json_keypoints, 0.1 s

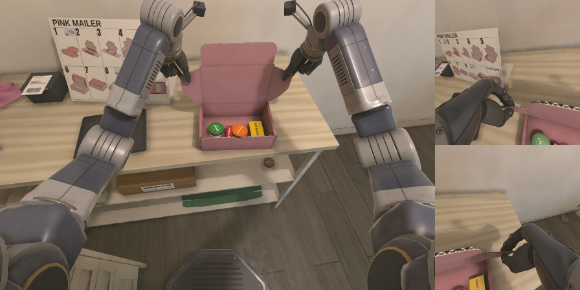R 654 -223 192, -1 35 -94, 81 -55 -22, 1, tips 15 38 123, 22 49 123, 6 58 124, -10 40 60, -21 39 55. L 641 100 194, 2 -34 -94, -76 -61 21, 0, tips 15 -39 123, 23 -49 123, 8 -57 125, -10 -40 59, -21 -39 54. Base. Head 0 55. Camera 107 0 594, 57 0 -82, 0 -100 0
{"right": {"points": [655.7, -264.3, 304.1, 645.8, -216.9, 193.8, 662.5, -228.4, 189.3], "thumb": [14.6, 37.9, 122.7], "index": [22.4, 49.0, 123.5], "middle": [6.1, 58.4, 124.4], "ring": [-9.6, 40.2, 60.3], "little": [-20.9, 39.4, 54.7]}, "left": {"points": [638.7, 140.5, 306.8, 633.1, 93.7, 196.0, 648.3, 105.9, 191.9], "thumb": [14.6, -39.0, 123.1], "index": [23.4, -48.5, 123.3], "middle": [8.2, -57.4, 124.5], "ring": [-9.7, -39.9, 59.1], "little": [-21.1, -39.3, 53.8]}, "base": [0.0, 0.0, 0.000], "head": [0.002, 0.966]}

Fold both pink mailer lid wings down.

{"right": {"points": [649.8, -262.0, 303.5, 640.4, -215.5, 192.8, 656.2, -227.0, 188.5], "thumb": [18.1, 58.3, 113.7], "index": [20.5, 41.4, 119.4], "middle": [5.1, 46.5, 118.4], "ring": [-9.7, 40.7, 57.6], "little": [-20.8, 39.9, 52.7]}, "left": {"points": [633.1, 137.3, 306.2, 627.2, 90.4, 195.4, 642.1, 103.0, 191.1], "thumb": [18.7, -61.9, 112.7], "index": [20.6, -40.0, 119.3], "middle": [5.4, -44.4, 117.8], "ring": [-9.5, -41.0, 57.6], "little": [-20.9, -39.8, 52.8]}}
